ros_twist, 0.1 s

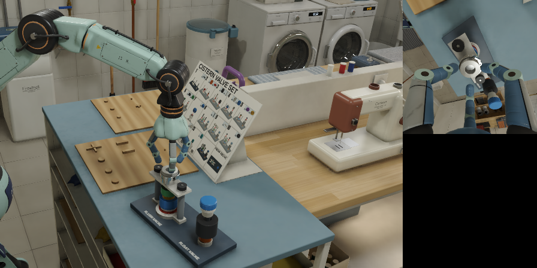R 503 -334 192, 0 0 -100, 73 -68 0, 49, tips 0 -33 146, 28 16 146, -28 17 146. Base. Camera 102 -1386 902, 37 79 -48, 92 -39 6

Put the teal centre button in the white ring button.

twist: {linear: {x: -0.001, y: 0.001, z: 0.043}, angular: {x: 0.00, y: 0.00, z: 0.00}}
gripper: {position: 0.043}
thumb: {thumb_x: 0.000, thumb_y: 0.000, thumb_z: 0.000}
index: {index_x: 0.000, index_y: 0.000, index_z: 0.000}
middle: {middle_x: 0.000, middle_y: 0.000, middle_z: 0.000}
cmd_vel: {linear: {x: 0.000, y: 0.000}, angular: {z: 0.00}}
